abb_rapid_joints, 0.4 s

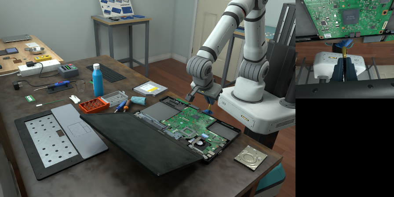R joints -19 24 107 -1 83 -1, 415 121 74, -53 -21 -82, 36 -93 0, 6. Torso joints 305. Base. Camera 1002 771 546, -36 -79 -49, -91 40 2
MoveAbsJ [-19.4,24.4,107.0,-0.9,83.4,-1.2], vmax, fine, tool0;
g_MoveTo 5.6;
Set_torso [304.9];
Set_base [0.0,0.0,0.0];

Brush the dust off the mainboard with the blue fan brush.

MoveAbsJ [-20.0,28.2,100.6,-0.6,86.0,-0.9], vmax, fine, tool0;
g_MoveTo 0.1;
